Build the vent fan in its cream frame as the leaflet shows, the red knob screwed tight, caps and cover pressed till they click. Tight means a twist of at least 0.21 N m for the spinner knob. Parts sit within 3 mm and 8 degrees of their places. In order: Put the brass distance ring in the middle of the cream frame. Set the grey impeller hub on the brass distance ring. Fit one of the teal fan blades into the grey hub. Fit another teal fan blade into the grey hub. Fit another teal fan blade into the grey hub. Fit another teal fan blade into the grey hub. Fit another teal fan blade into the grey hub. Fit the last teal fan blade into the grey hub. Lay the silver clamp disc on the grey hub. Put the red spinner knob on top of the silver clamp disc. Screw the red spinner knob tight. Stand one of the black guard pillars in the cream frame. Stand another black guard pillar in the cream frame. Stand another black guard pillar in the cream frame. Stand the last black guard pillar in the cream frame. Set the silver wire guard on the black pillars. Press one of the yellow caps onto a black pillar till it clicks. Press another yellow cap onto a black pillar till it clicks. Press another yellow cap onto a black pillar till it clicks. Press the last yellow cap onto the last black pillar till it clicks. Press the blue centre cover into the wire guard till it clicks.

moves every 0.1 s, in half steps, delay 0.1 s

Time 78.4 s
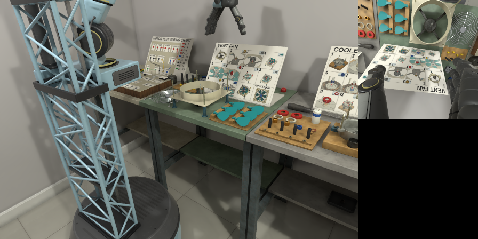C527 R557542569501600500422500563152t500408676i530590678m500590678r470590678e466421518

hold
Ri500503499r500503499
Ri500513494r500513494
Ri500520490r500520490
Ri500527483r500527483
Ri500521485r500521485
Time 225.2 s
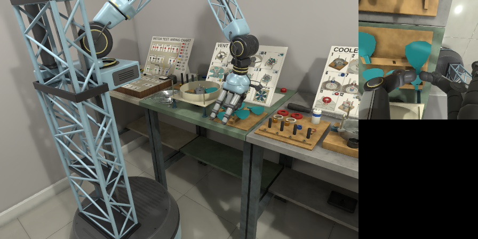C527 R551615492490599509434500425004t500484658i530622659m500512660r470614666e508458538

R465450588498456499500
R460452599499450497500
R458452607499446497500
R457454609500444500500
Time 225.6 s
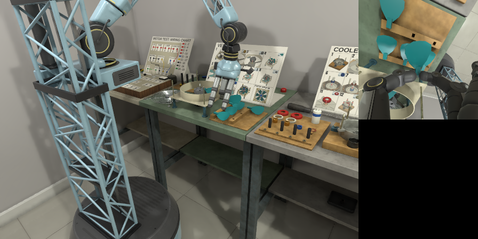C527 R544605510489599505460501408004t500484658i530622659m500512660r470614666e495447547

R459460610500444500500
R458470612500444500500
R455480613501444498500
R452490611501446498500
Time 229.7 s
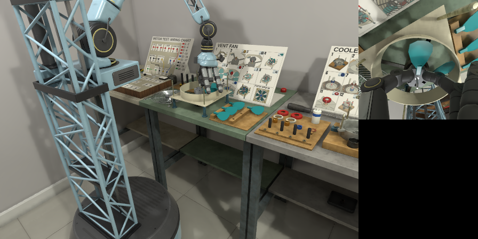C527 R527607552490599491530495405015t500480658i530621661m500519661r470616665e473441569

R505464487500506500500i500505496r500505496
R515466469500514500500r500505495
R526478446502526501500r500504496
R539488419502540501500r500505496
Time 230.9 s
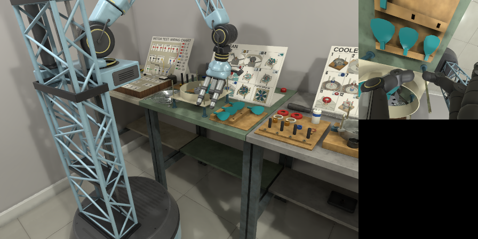C527 R536610513488599507446499416016t500479658i530625657m500519661r470625657e493446550

R488536480500524500500
R493516492
hold
hold
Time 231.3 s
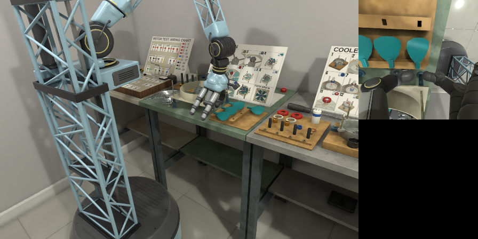C527 R533619508489599510431500428016t500479658i530625657m500519661r470625657e500451545

hold
R503512499
R504522497
R503526499
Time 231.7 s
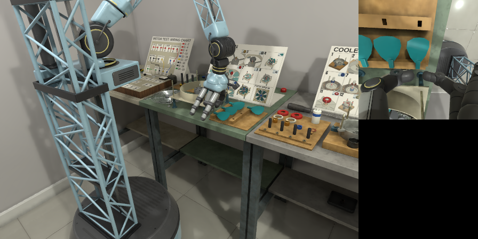C527 R534620508490599510431500427016t500479658i530625657m500519661r470625657e500452545

R500520500
hold
hold
hold
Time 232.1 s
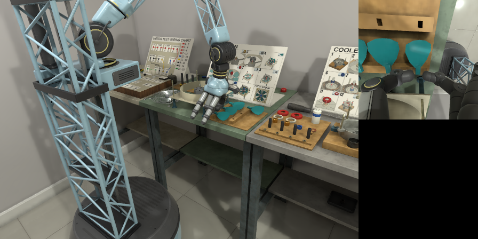C527 R534624508489599510431500427016t500479658i530625657m500519661r470625657e503455544

R500500500
Rt500502500m500498500
Rt500505500m500494500
hold
Rt500505499m500494499
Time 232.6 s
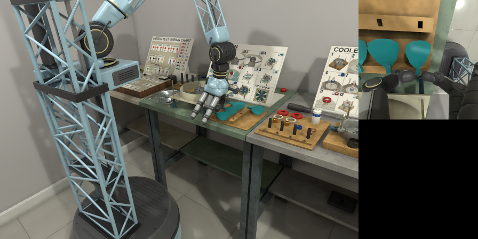C527 R534624508490599510431500427010t500482658i530625657m500515661r470625657e503455544

Rt500504499m500494499
Rt500504500m500495500
Rt500500499i500499501m500498499r500499501
Rt500501497i500496503m500495496r500495504
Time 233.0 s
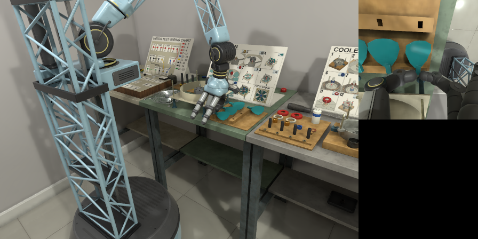C527 R534624508490599510431500427004t500485659i530625657m500512662r470625657e503455544

Rt500502497i500493506m500494495r500493506
Rt500504498i500493506m500493497r500492506
Ri500492506m500494497r500492506
Ri500492506r500492506
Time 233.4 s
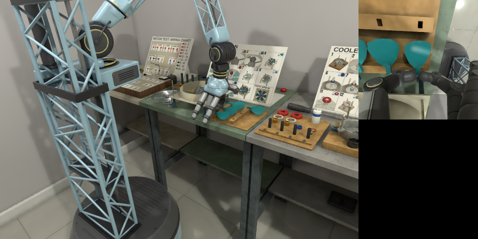C527 R534624508490599510431500427004t500484658i530618663m500511660r470617663e503455544

Ri500492506r500492505
Ri500504497r500504497
Ri500504497r500504497
Ri500503498
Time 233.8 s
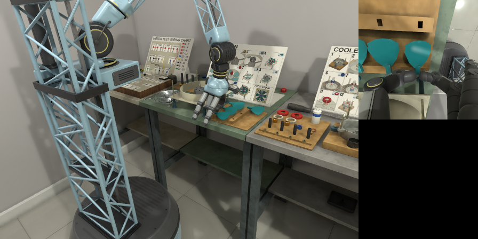C527 R534624508490599510431500427004t500484658i530614666m500511660r470613666e503455544

Ri500504497r500504497
Ri500502498r500504497
Rr500504497
Ri500502499r500504497
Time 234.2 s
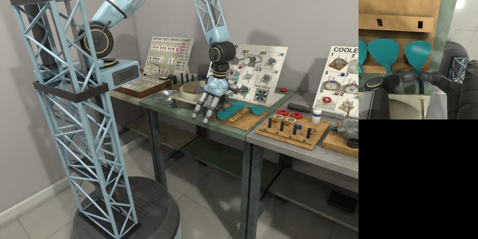C527 R534624508490599510431500427004t500484658i530615665m500511660r470618663e503455544

hold
hold
hold
R500482500
